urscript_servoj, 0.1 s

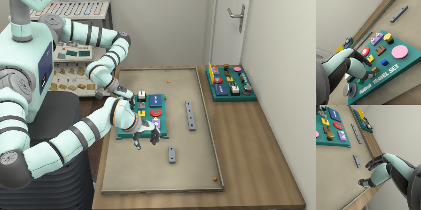R joints 38 82 -22 119 99 -71 33, 483 -288 948, 0 0 -100, 85 52 0, 39, tips 12 14 105, 18 65 106, 4 65 105. L joints 78 31 -77 125 85 -136 158, 403 9 864, 3 1 -100, -100 -7 -3, 10, tips 13 -23 105, 13 -54 106, 6 -37 55. Torso joints 206. Base. Camera 513 -1069 1670, 1 81 -59, 100 -2 -1
servoj([0.6707, 1.4348, -0.3861, 2.0816, 1.7248, -1.2418, 0.5831]) # right
rq_move(133) # right
set_thumb([0.012, 0.014, 0.105]) # right
set_index([0.018, 0.065, 0.106]) # right
set_middle([0.004, 0.065, 0.105]) # right
servoj([1.3569, 0.5343, -1.3403, 2.1900, 1.4782, -2.3671, 2.7563]) # left
rq_move(223) # left
set_thumb([0.013, -0.023, 0.105]) # left
set_index([0.013, -0.054, 0.106]) # left
set_middle([0.006, -0.037, 0.055]) # left
set_torso([0.206])
set_base([0.000, 0.000, 0.0000])

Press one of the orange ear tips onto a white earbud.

set_middle([0.004, 0.064, 0.105]) # right
servoj([1.4315, 0.5600, -1.2989, 2.2152, 1.6032, -2.3781, 2.7818]) # left
rq_move(218) # left
set_thumb([0.012, -0.022, 0.105]) # left
set_index([0.012, -0.056, 0.105]) # left
set_middle([0.006, -0.037, 0.058]) # left
set_base([0.000, 0.000, 0.0004])
